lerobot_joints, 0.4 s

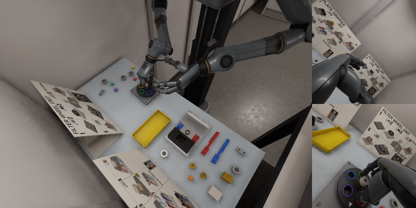R joints -1 19 -56 98 -24 -60 64, 425 -20 955, 2 1 -100, 100 6 2, 23, tips 17 21 124, 26 76 126, 6 44 74, -13 40 66. L joints -28 49 -18 131 -2 -9 136, 471 182 1230, 44 -89 -9, -84 -45 29, 96, tips 17 13 122, 29 -106 123, 6 -107 125, -18 -107 121. Torso joints 931. Camera 718 484 1643, -29 -44 -85, -77 64 -6
{"right_j1.pos": -0.8, "right_j2.pos": 19.3, "right_j3.pos": -56.1, "right_j4.pos": 98.0, "right_j5.pos": -23.8, "right_j6.pos": -60.4, "right_j7.pos": 64.1, "right_grip.pos": 23, "right_thumb_x.pos": 16.8, "right_thumb_y.pos": 20.9, "right_thumb_z.pos": 123.9, "right_index_x.pos": 26.2, "right_index_y.pos": 75.9, "right_index_z.pos": 125.7, "right_middle_x.pos": 5.6, "right_middle_y.pos": 43.9, "right_middle_z.pos": 74.2, "right_ring_x.pos": -13.1, "right_ring_y.pos": 40.0, "right_ring_z.pos": 66.4, "left_j1.pos": -27.6, "left_j2.pos": 49.2, "left_j3.pos": -18.0, "left_j4.pos": 130.7, "left_j5.pos": -1.9, "left_j6.pos": -9.2, "left_j7.pos": 135.6, "left_grip.pos": 100, "left_thumb_x.pos": 16.8, "left_thumb_y.pos": 12.6, "left_thumb_z.pos": 122.0, "left_index_x.pos": 29.1, "left_index_y.pos": -105.9, "left_index_z.pos": 123.5, "left_middle_x.pos": 5.6, "left_middle_y.pos": -106.9, "left_middle_z.pos": 124.6, "left_ring_x.pos": -18.0, "left_ring_y.pos": -107.0, "left_ring_z.pos": 121.0, "t1.pos": 930.7}

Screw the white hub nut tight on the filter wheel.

{"right_j1.pos": 2.7, "right_j2.pos": 19.6, "right_j3.pos": -53.5, "right_j4.pos": 95.3, "right_j5.pos": -19.3, "right_j6.pos": -59.1, "right_j7.pos": 61.8, "right_grip.pos": 20, "right_thumb_x.pos": 16.9, "right_thumb_y.pos": 20.9, "right_thumb_z.pos": 123.9, "right_index_x.pos": 25.2, "right_index_y.pos": 69.0, "right_index_z.pos": 124.7, "right_middle_x.pos": 5.6, "right_middle_y.pos": 43.9, "right_middle_z.pos": 74.3, "right_ring_x.pos": -13.2, "right_ring_y.pos": 40.1, "right_ring_z.pos": 66.1, "left_j1.pos": -27.5, "left_j2.pos": 49.5, "left_j3.pos": -17.8, "left_j4.pos": 130.2, "left_j5.pos": -1.5, "left_j6.pos": -8.8, "left_j7.pos": 135.7, "left_grip.pos": 100, "left_thumb_x.pos": 16.8, "left_thumb_y.pos": 12.6, "left_thumb_z.pos": 122.0, "left_index_x.pos": 29.1, "left_index_y.pos": -105.9, "left_index_z.pos": 123.5, "left_middle_x.pos": 5.6, "left_middle_y.pos": -106.9, "left_middle_z.pos": 124.6, "left_ring_x.pos": -18.0, "left_ring_y.pos": -107.0, "left_ring_z.pos": 121.0, "t1.pos": 930.8}
